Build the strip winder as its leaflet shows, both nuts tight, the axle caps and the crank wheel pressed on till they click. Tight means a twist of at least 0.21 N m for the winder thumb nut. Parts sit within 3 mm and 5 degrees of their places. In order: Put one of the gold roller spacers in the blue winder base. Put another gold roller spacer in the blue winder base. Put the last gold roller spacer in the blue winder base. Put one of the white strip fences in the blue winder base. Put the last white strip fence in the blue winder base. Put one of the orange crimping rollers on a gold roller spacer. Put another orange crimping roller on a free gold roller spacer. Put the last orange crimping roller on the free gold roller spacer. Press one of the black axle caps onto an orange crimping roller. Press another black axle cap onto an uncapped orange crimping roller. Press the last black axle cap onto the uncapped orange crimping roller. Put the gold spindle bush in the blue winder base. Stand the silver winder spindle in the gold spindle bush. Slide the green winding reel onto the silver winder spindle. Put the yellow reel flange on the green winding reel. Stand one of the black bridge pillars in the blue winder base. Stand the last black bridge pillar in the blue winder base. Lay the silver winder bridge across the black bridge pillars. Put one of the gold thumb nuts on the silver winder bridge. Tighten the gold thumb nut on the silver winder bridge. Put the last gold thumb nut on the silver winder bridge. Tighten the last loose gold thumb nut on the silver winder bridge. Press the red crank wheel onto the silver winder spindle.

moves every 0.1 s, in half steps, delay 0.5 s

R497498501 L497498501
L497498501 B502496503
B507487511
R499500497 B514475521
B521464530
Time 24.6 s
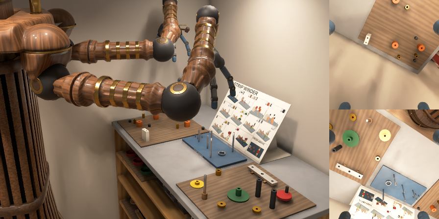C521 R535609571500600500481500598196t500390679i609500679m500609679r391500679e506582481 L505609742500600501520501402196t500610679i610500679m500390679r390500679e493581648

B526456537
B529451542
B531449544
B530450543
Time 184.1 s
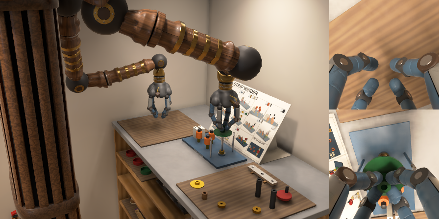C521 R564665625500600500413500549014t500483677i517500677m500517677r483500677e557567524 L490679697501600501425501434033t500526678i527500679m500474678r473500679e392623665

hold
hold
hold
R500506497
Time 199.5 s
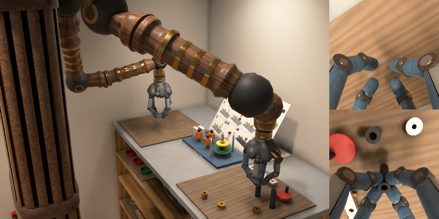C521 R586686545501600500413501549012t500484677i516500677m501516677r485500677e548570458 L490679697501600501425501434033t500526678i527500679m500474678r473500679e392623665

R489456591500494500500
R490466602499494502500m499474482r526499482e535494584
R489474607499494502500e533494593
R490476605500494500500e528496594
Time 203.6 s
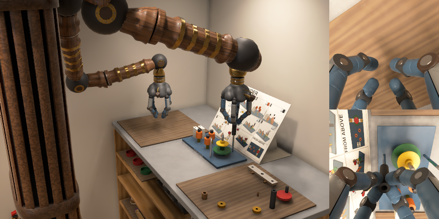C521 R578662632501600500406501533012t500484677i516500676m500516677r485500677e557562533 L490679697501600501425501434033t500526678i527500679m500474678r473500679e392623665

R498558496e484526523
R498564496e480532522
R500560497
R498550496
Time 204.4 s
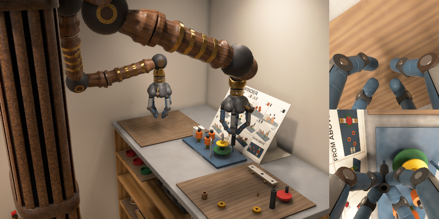C521 R578676632500600500406500533012t500484677i516500676m500516677r485500677e554568536 L490679697501600501425501434033t500526678i527500679m500474678r473500679e392623665

Rt500498500i502500500m500501500r499500500
Rt500498500i502500500m500502500r498500500
Rt500494500i506500500m500506500r494500500
R498486496t500493501i508500501m500509501r490500501
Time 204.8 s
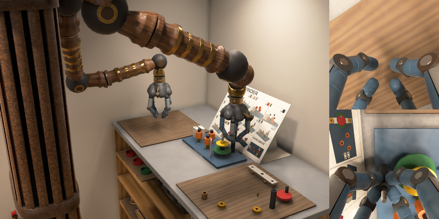C521 R578684632500600500406500533014t500483677i517500677m500516677r484500677e551573538 L490679697501600501425501434033t500526678i527500679m500474678r473500679e392623665

R498470496t500494501r492500501
R500448497t500496501r495500501
R498432496t500497501i503500501m500503501r497500501e520464491
R501432480
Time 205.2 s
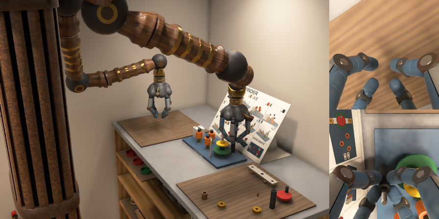C521 R578685632501600500406501533019t500481677i519500677m500519677r482500677e550574538 L490679697501600501425501434033t500526678i527500679m500474678r473500679e392623665

R505444458499500502500
R509462428t500499500
R513478403e521490412
R518490391e516492406
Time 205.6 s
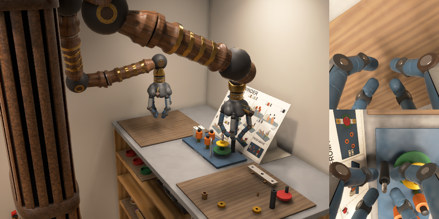C521 R578677632501600501406501533034t500473678i527500678m500527678r473500678e552571536 L490679697501600501425501434033t500526678i527500679m500474678r473500679e392623665

R519496390e510496408
R516502390e504500408
R516504390e500500410
R516504390e496498412
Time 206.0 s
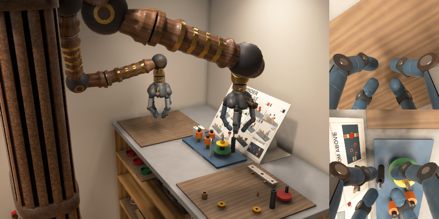C521 R579666621501600501406501533037t500472679i528500678m500528679r472500679e558565525 L490679697501600501425501434033t500526678i527500679m500474678r473500679e392623665

R515502392e492496414
R515504392e488496416
R516502393e484494418
R516504393e481492421
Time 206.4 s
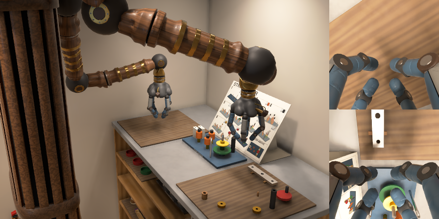C521 R583666597501600501406501533037t500471679i528500678m500528679r472500679e561563502 L490679697501600501425501434033t500526678i527500679m500474678r473500679e392623665

R516504393e479490424
R515504392e476490424
R514504393e473490428
R512506395
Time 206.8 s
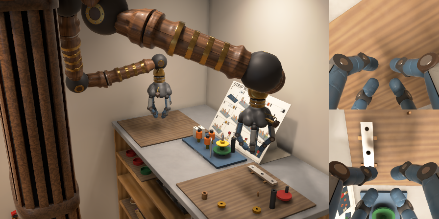C521 R587667574501600501406501533037t500471679i528500678m500528679r472500679e559562481 L490679697501600501425501434033t500526678i527500679m500474678r473500679e392623665

R514508399
R513514413
R510520433
R504522463
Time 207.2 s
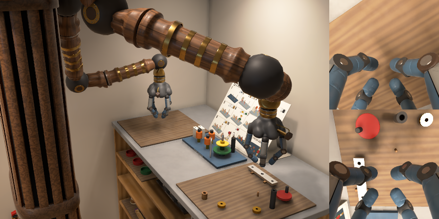C521 R591668550501600501405501533037t500471679i528500678m500528679r472500679e554560462 L490679697501600501425501434033t500526678i527500679m500474678r473500679e392623665

R501518483
R498510496
hold
hold
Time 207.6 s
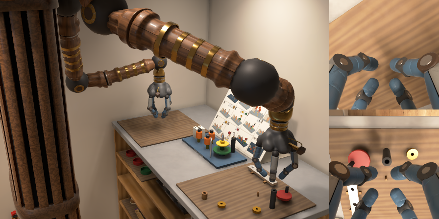C521 R594671530500600501405500533037t500471679i528500678m500528679r472500679e547559447 L490679697501600501425501434033t500526678i527500679m500474678r473500679e392623665

hold
hold
hold
hold
